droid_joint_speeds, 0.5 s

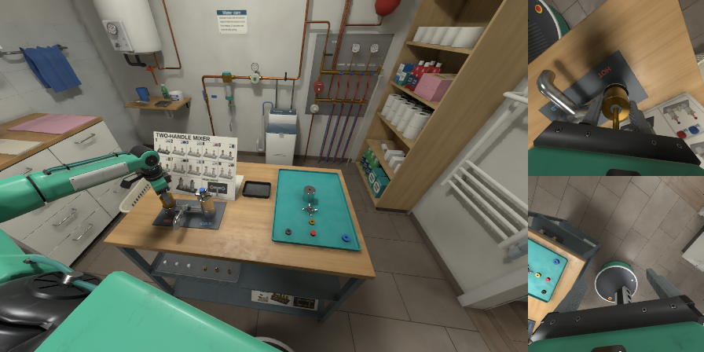R joints 100 83 -81 123 -78 105 -103, 421 -420 1142, 0 0 -100, -57 -82 0, 110. L joints 30 86 -42 98 84 -79 162, 467 596 920, 0 0 -100, 49 87 0, 46. Torso joints 675. Base. Camera 135 30 1475, 71 26 -65, 35 -94 0

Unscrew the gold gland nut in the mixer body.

[0.00, -0.01, 0.00, -0.01, 0.00, 0.00, 0.00, 0.00, 0.00, -0.02, 0.00, -0.01, -0.01, 0.00, -0.42, 0.43, 0.000, 0.000, 0.000, 0.000]
